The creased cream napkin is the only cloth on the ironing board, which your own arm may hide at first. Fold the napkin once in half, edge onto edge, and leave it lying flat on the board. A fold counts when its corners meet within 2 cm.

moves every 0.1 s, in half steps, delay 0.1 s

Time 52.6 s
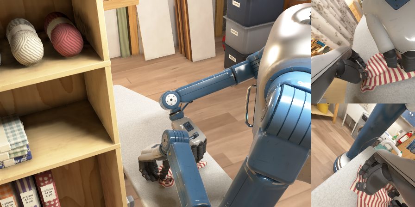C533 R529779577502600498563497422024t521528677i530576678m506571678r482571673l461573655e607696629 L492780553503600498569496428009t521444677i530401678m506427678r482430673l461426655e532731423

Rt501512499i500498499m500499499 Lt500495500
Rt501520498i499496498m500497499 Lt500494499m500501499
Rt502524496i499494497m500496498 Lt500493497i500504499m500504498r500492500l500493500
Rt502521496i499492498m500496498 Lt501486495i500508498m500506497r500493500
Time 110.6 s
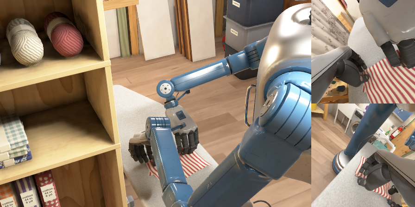C533 R523778594503600495551494414021t521546676i530588678m506588678r482588673l461591655e604687635 L482778574503600496551495414020t522455677i530413678m506413678r482412672l461409655e516723442

R489482524501502502500t500490500i500510500m500510500r500510500l500510500 L487468525t500510500i500490500m500490500r500490500l500490500
R487470527t500489500i500511500m500511500r500510500l500510500 L488446522501502502500t500511500i500490500m500489500r500489500l500489500
R491454523502504499500t500489500i500511500m500511500r500511500l500510500 L500428500503504501500t500511500i500490500m500489500r500489500l500489500
R496442512502504499500t500491500i500508500m500508500r500508500l500508500 L511420472t500509500i500491500m500491500r500491500l500491500
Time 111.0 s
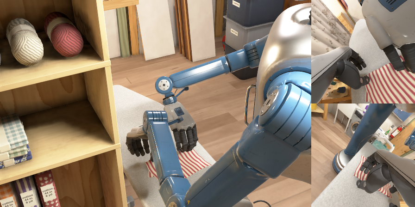C533 R520775599502600495551495414043t521535676i530599678m505599678r482600673l461603655e604685636 L480773579503600496551495414042t521465677i530402678m506402678r482401672l461398655e514721447

R505436497 L519426448500502500500
R513438482501502502500 L526440433500504500500
R520446473501504502500 L532454425
R525454465500504500500 L536464420499504498500e494504439
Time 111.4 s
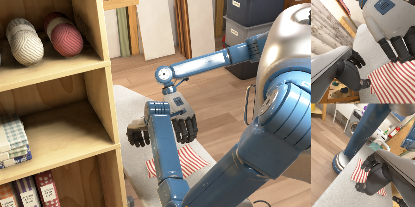C533 R521763600502600496549496413059t521526676i530607678m505607678r482607673l461610655e606680640 L483758571501600498549497413059t521474677i530393678m506393678r482392673l461389655e512721438

R531464459 L537474417
R533476455499502498500 L534482416496504498500
R531488456 L531490426496504498500
R527494464500502500500e511494502 L526492441
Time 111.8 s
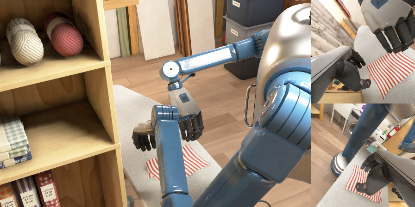C533 R526755592502600497547497412060t521526676i530607678m505607678r482607673l461610655e612677642 L490751554501600498547498412060t521474677i530393678m506393678r482392673l461389655e513723423

R519498474500502500500 L518496458
R511500484 L512500471497502499500
R506500491 L506502484
hold
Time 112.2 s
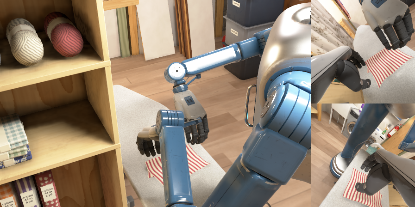C533 R531755586501600498546497411060t521526676i530607678m505607678r482607673l461610655e615676642 L494750545501600498546498411060t521474677i530393678m506393678r482392673l461389655e514724414

L501498497499500498500
hold
hold
hold
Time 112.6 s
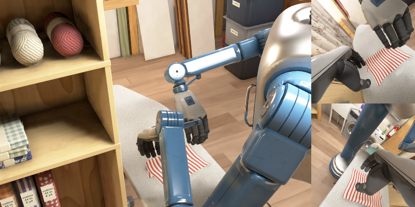C533 R531755586502600497546497411060t521526676i530607678m505607678r482607673l461610655e615676642 L494750545502600497546497411060t521474677i530393678m506393678r482392673l461389655e514724414

hold
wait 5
R501498502500506500500 L499498503t500496500i500502500m500502500r500502500l500501500
R497498507500512500500 L498500508500498500500t500493500i500505500m500505500r500505500l500504500
R495498515500518500500 L494502516t500494500m500505500
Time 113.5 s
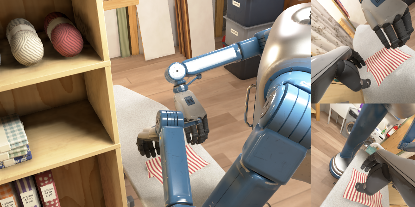C533 R531755586502600497543497410060t521526676i530607678m505607678r482607673l461610655e615676642 L494750545502600497546497411056t521472677i530394678m506394678r482393673l461390655e514724415

R496498519500524500500 L490504521501496502500i500505500m500505500r500505500l500504500
R495496525501530502500 L487504525503494501500t500496499i500502500m500501500l500504500
R491496527503534501500 L487504527503494501500t500499500m500501500r500501500l500501500
R492498529503534501500 L485506529501496502500t500498500i500501500m500501500r500501500l500502500
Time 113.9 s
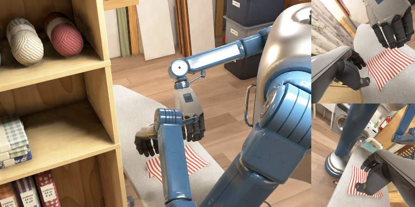C533 R529754592501600497525497403060t521526676i530607678m505607678r482607673l461610655e620673643 L491752551502600498549497413045t521466676i530399678m506399678r482399672l461395655e514724419

R492498529501534502500 L484508527501494502500t500502500
R492496529501534502500 L487510527
R492498529501534502500 L487512527503494501500
R491496530501534502500 L487514527502494503500
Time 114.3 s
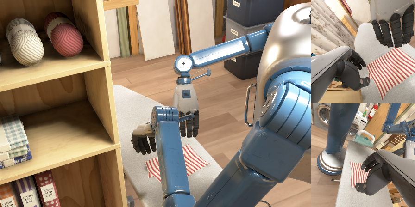C533 R527755598501600498500498400060t521526676i530607678m505607678r482607673l461610655e626669645 L488754557502600498552497414046t521467676i530400678m506400678r482400672l460396655e514724425

R492498529501534502500 L487516525502494503500
R491496527501534502500 L489518524503494501500
R493498526501534502500 L488520522503494501500
R492496529501534502500 L489522519502494503500
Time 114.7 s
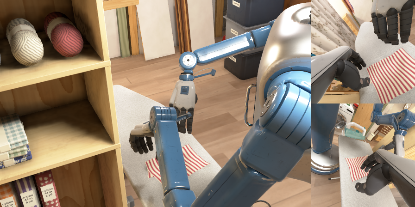C533 R525755605501600498474498403060t521526676i530607678m505607678r482607673l461610655e631665646 L485758563502600499555498417046t521468676i530400678m506400678r482400672l460396655e515724431

R492498529501534502500 L490524518502496503500
R492498529504534502500 L492528517502496503500
R493498526504534502500 L494530513503494501500
R491496527501534502500 L496532509503494501500
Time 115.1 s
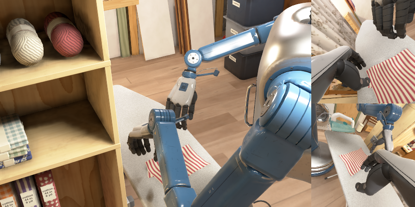C533 R523755612501600499450500413060t521526676i530607678m505607678r482607673l461610655e636660647 L483765568501600499558499419046t521468676i530400678m506400678r482400672l460396655e517724435

R493496526501534502500 L496532505501494502500
R493496523501530502500 L499528503501496502500
R496498517501522502500 L502522499504496502500
R498498511501516502500 L501516497e500502500
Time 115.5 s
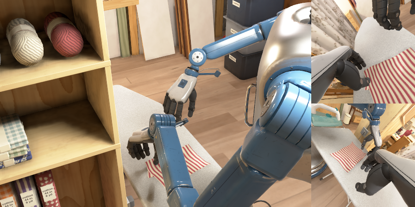C533 R521755618501600499431500427060t521526676i530607678m505607678r482607673l461610655e640655648 L482771570501600499561499421046t521468676i530400678m506400678r482400672l460396655e519725437

R499498506503510501500 L501510497501498502500
R499496503
hold
hold
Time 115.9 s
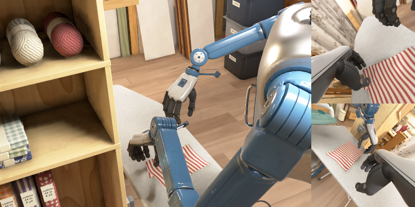C533 R520755619501600500427500432060t521526676i530607678m505607678r482607673l461610655e641653648 L482773570500600500562500422046t521468676i530400678m506400678r482400672l460396655e520726436

hold
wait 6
Lm500501500r500501500l500501500
L502506496m500501500l500502500
L502518496503500501500t500494500i500503500m500501500r500501500
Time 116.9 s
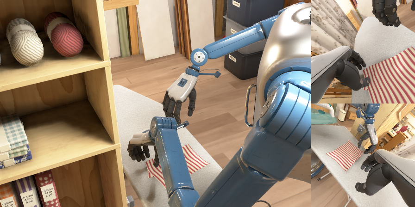C533 R520755619500600500427500431060t521526676i530607678m505607678r482607673l461610655e641653648 L482773570500600500562500422046t521467676i530400678m506400678r482400672l460397655e520726436

L502524496504500502500t500498500i500502500m500501500
L501524494504500502500t500497500m500502500
L502524496504500502500t500501500m500501500
L504526495504500502500
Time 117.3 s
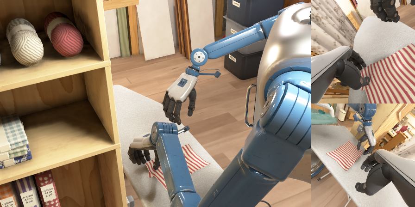C533 R520755619500600500427500431060t521526676i530607678m505607678r482607673l461610655e641653648 L482779569499600502562502422040t521464676i530402678m506402678r482401672l460398655e522727435

L502516496
L501512494
L500510496501498502500t501502501
R499500498500502500500 L500506496
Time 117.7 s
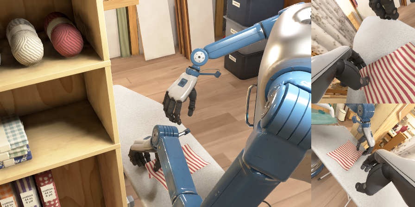C533 R520754619500600500427500431060t521526676i530607678m505607678r482607673l461610655e641653648 L482780569498600503562504422040t521464676i530402678m506402678r482401672l460398655e523727434

L502504496
L502504496t501502501
L502502496
R502496496
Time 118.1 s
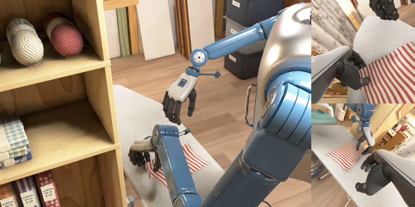C533 R520755619500600500427500432060t521526676i530607678m505607678r482607673l461610655e641653648 L482780569498600503562504422041t521464676i530402678m506402678r482401672l460398655e523727434

Lt501503501
hold
hold
hold
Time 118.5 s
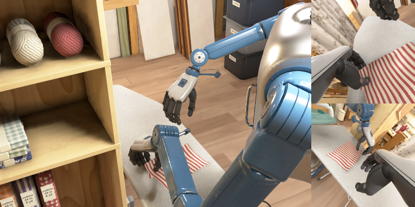C533 R520755619500600500427500432060t521526676i530607678m505607678r482607673l461610655e641653648 L482780569498600503562504422041t521465677i530402678m506402678r482401672l460398655e523727434

Lt501499500i500502500m500502500r500502500l500502500
L499502498501502502500t501494499m500501500r500506500l500506500
L498502501t501488497i500505499m500503499r500506500
L497502502t502481496i499508498m500504499l501504500
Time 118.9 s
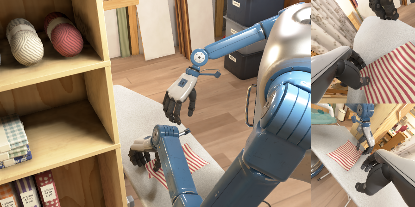C533 R520755619500600500427500432060t521526676i530607678m505607678r482607673l461610655e641653648 L482780569497600503562504421037t521463676i530404678m506404678r482405672l460402655e523727434

L497500502r500502500
L497498502t501491498i500505499m500503499r500502500l500502500
L498500504t500495499i500504500m500503500r500503500l500503500
Lm500503500r500503500l500503500
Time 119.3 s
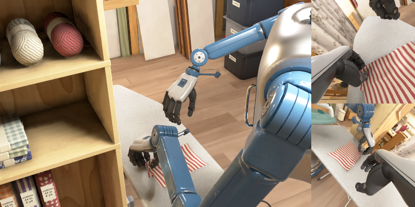C533 R520755619500600500427500432060t521526676i530607678m505607678r482607673l461610655e641653648 L481781570497600503562505421014t523445673i529412676m506408676r483408672l461405655e523727434

L498502501t500497500i500503500m500503500r500503500l500503500
L497502502t500497500i500503500m500503500r500503500l500503500
L497504502t500496500i500503500m500503500r500503500l500503500
L497504502t500496499i500503499m500503499r500503500l500503500
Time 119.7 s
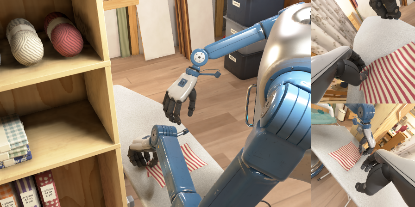C533 R520755619500600500427500432060t521526676i530607678m505607678r482607673l461610655e641653648 L480781572497600504562505421006t523442673i529416676m506412677r483412672l461410655e522727436

L496504500t500496499i500503499m500504499r500503500l500503500
L496504500m500503500r500503500l500503500
L498504501
L498504501t500497499i500502500
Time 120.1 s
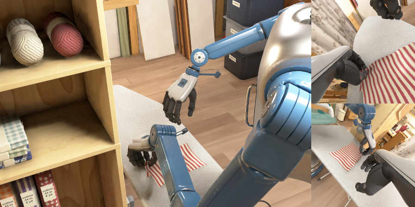C533 R520755619500600500427500432060t521526676i530607678m505607678r482607673l461610655e641653648 L479781573497600504562505421002t523440672i529418675m506416676r483416672l461413655e522726437

L497504502t500496499i500503500m500501500r500501500l500501500
Lm500501500
L497502499t500495499m500502500r500502500l500501500
Li500503500l500501500
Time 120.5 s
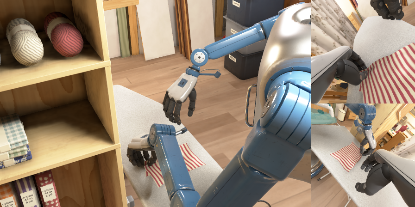C533 R520755619500600500427500432060t521526676i530607678m505607678r482607673l461610655e641653648 L479781573497600504562505421001t522440673i529420676m506417676r483417672l461415655e522726438

Ll500502500
Lt501494498i500504499m500502499r500501500
Lt501493498m500503499r500502500l500502500
hold
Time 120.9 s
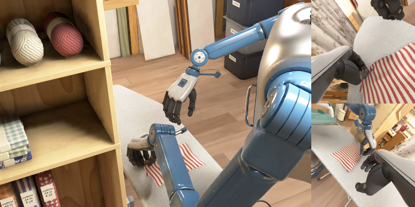C533 R520755619500600500427500432060t521526676i530607678m505607678r482607673l461610655e641653648 L479781574497600504562505421000t522440673i530420676m506417676r483419672l461417655e522726438

Li500504499
hold
hold
Li499505499l500501500
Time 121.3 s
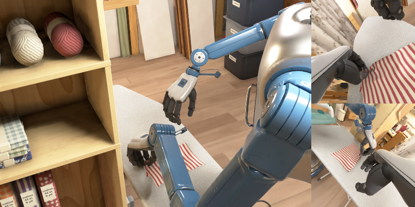C533 R520755619500600500427500432060t521526676i530607678m505607678r482607673l461610655e641653648 L479781574497600504562505421000t522440673i530420677m506418676r483421672l461418655e522726438

L501500497t501493498m500502500
L501496497501502502500i500505498r500501500
L501488497t501492498i500506498m500503500
L501476497503504501500t501491497m500503499r500501500l500501500
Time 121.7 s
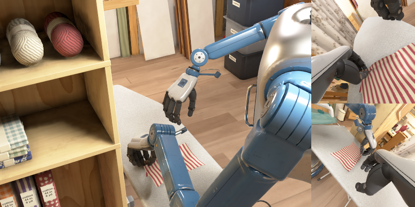C533 R520755619500600500427500432060t521526676i530607678m505607678r482607673l461610655e641653648 L479781574496600504561505421000t522440674i530420677m506419677r483421672l461418655e521726438

L499466498503506501500r500501500
L496466500501506502500i499508498m500503499r500501500l500501500
L495468503501504502500
L494470506503504501500r500501500l500501500
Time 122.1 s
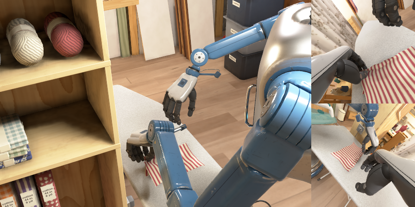C533 R520755619500600500427500432060t521526676i530607678m505607678r482607673l461610655e641653648 L478774574496600506558507419000t522439674i529419678m506421677r483422672l461420655e519725437

L494474506503504501500t501491497
L494480506501504502500t501490497i500508497
L498488504m500502499r500501500l500501500
L500492500
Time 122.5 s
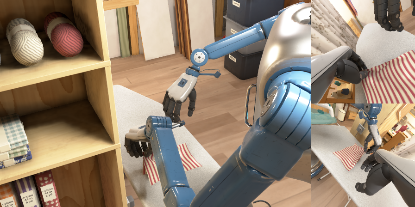C533 R520755619500600500427500432060t521526676i530607678m505607678r482607673l461610655e641653648 L476770576495600507556508417000t522439674i530419678m506421677r483423672l461420655e517724437

Lm500503499
hold
hold
Li499509497r500501500
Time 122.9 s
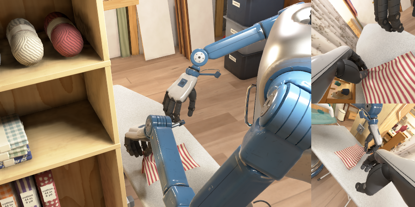C533 R520755619500600500427500432060t521526676i530607678m505607678r482607673l461610655e641653648 L476770576495600507556508417000t523439674i530419678m505422677r483424672l461421655e517724438

hold
hold
hold
hold
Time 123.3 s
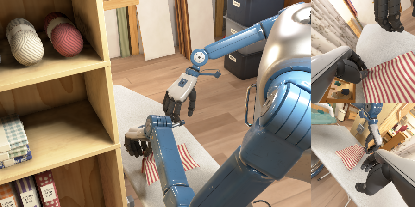C533 R520755619500600500427500432060t521526676i530607678m505607678r482607673l461610655e641653648 L476770576495600507556508417000t522439674i529419678m505422677r483425672l461421655e517724438

hold
L496498505503504501500
L491498513506506501500
L485500524507510503500
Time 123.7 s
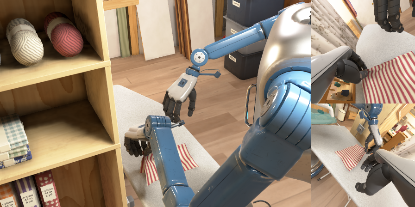C533 R520755619500600500427500432060t521526676i530607678m505607678r482607673l461610655e641653648 L476770577495600508554510417000t522439674i529419678m505422676r483425672l461421655e516724438

L481506533508512505500
L478510536509514504500
L479514535509514504500
L478518533510514505500
